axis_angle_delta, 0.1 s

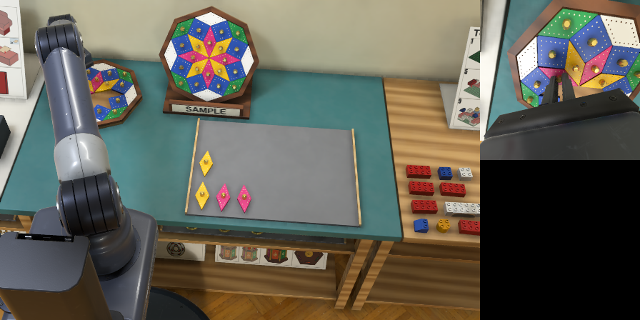R 659 211 33, -1 -1 -100, 71 -70 0, 11. Base. Camera -560 -291 1296, 61 0 -79, 5 -100 4

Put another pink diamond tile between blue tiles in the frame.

position: 0.0 0.0 0.0; gripper: 2.5
base: 0.0 0.0 0.0
